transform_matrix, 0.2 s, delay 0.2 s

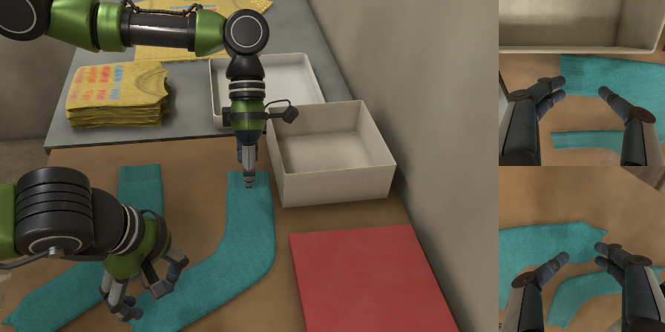R 423 -153 55, 0 0 -100, -87 -49 0, 37, tips 0 -28 145, 12 26 147, -12 26 147. L 590 94 55, 0 0 -100, -8 -100 0, 48, tips 0 33 146, 12 -32 147, -12 -32 147. Base. Camera 527 -525 636, 8 73 -68, 99 -11 -1
right matrix: 0.486 -0.874 -0.001 0.423 -0.874 -0.486 0.005 -0.153 -0.005 -0.001 -1.000 0.055; gripper: 0.037; thumb: 0.000 -0.028 0.145; index: 0.012 0.026 0.147; middle: -0.012 0.026 0.147
left matrix: 0.997 -0.076 0.001 0.590 -0.076 -0.997 0.003 0.094 0.000 -0.003 -1.000 0.055; gripper: 0.048; thumb: 0.000 0.033 0.146; index: 0.012 -0.032 0.147; middle: -0.012 -0.032 0.147
base: 0.000 0.000 0.000

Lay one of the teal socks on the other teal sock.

right matrix: 0.486 -0.874 -0.001 0.423 -0.874 -0.486 0.005 -0.153 -0.005 -0.001 -1.000 0.045; gripper: 0.038; thumb: 0.000 -0.028 0.146; index: 0.012 0.027 0.147; middle: -0.012 0.027 0.147
left matrix: 0.997 -0.076 0.001 0.590 -0.076 -0.997 0.003 0.094 0.000 -0.003 -1.000 0.045
